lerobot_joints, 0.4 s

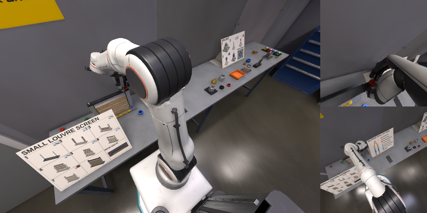R joints -8 10 108 -58 58 67, 639 -19 232, -1 0 -100, 65 -76 0, 34, tips 22 39 176, 34 94 178, 9 94 178, -14 57 94, -30 55 85. Torso joints 538. Base. Head -34 52. Camera 4 115 778, 51 -34 -79, -56 -83 0
{"j1.pos": -8.2, "j2.pos": 10.0, "j3.pos": 107.7, "j4.pos": -57.6, "j5.pos": 57.5, "j6.pos": 66.6, "grip.pos": 25, "thumb_x.pos": 21.6, "thumb_y.pos": 38.9, "thumb_z.pos": 176.2, "index_x.pos": 33.7, "index_y.pos": 94.3, "index_z.pos": 177.8, "middle_x.pos": 8.9, "middle_y.pos": 94.5, "middle_z.pos": 177.7, "ring_x.pos": -13.8, "ring_y.pos": 56.8, "ring_z.pos": 94.0, "little_x.pos": -30.4, "little_y.pos": 55.2, "little_z.pos": 84.5, "t1.pos": 538.2, "forward.pos": 0.0, "left.pos": 0.0, "turn_left.pos": 0.0, "pan.pos": -33.9, "tilt.pos": 52.0}

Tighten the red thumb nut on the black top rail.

{"j1.pos": -0.9, "j2.pos": 4.1, "j3.pos": 114.7, "j4.pos": -36.0, "j5.pos": 33.4, "j6.pos": 33.9, "grip.pos": 25, "thumb_x.pos": 20.9, "thumb_y.pos": 39.5, "thumb_z.pos": 176.2, "index_x.pos": 34.2, "index_y.pos": 94.1, "index_z.pos": 177.8, "middle_x.pos": 8.9, "middle_y.pos": 94.4, "middle_z.pos": 177.7, "ring_x.pos": -13.8, "ring_y.pos": 56.8, "ring_z.pos": 94.1, "little_x.pos": -30.2, "little_y.pos": 54.7, "little_z.pos": 83.9, "t1.pos": 538.2, "forward.pos": 0.0, "left.pos": 0.1, "turn_left.pos": 0.0, "pan.pos": -33.9, "tilt.pos": 51.9}
